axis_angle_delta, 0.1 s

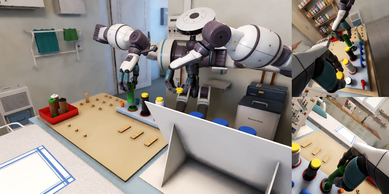R 669 -222 172, 1 0 -100, 98 -21 1, 28, tips 22 33 153, 30 82 154, 5 81 154. L 717 43 214, 0 0 -100, -20 98 0, 23, tips 21 -37 153, 30 -79 154, 5 -81 154. Base. Camera 1444 192 479, -85 -36 -38, -38 92 -2

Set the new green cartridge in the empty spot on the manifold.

right position: -0.9 0.3 -0.7; rotation: -0.08 0.99 0.15 0.4; gripper: 1.3; thumb: 0.3 2.5 -0.7; index: -0.1 -1.7 -0.5; middle: 0.1 -0.8 -0.3
left position: 0.0 0.0 0.0; gripper: 0.8; thumb: 0.1 -1.1 -0.2; index: 0.0 0.7 -0.2; middle: 0.0 0.5 -0.2
base: 0.0 0.0 0.0
